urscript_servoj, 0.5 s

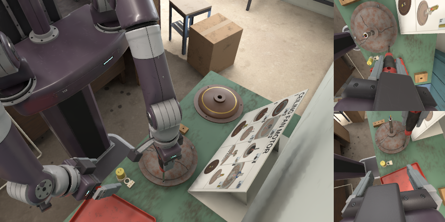R joints 22 14 59 88 51 45 -154, 369 -183 206, 4 58 -82, 100 -7 0, 94. L joints -29 42 27 72 0 39 94, 470 -41 201, 0 0 -100, 91 -42 1, 33. Torso joints 864. Base. Camera 676 -288 865, -38 47 -80, 78 63 0
servoj([0.3876, 0.2419, 1.0357, 1.5287, 0.8966, 0.7771, -2.6832]) # right
rq_move(0) # right
servoj([-0.5096, 0.7300, 0.4644, 1.2521, 0.0034, 0.6872, 1.6454]) # left
rq_move(165) # left
set_torso([0.864])
set_base([0.000, 0.000, 0.0000])

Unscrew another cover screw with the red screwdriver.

servoj([0.3873, 0.2426, 1.0350, 1.5281, 0.8962, 0.7773, -2.6822]) # right
servoj([-0.5121, 0.7235, 0.4693, 1.2622, 0.0051, 0.6852, 2.4065]) # left
rq_move(192) # left
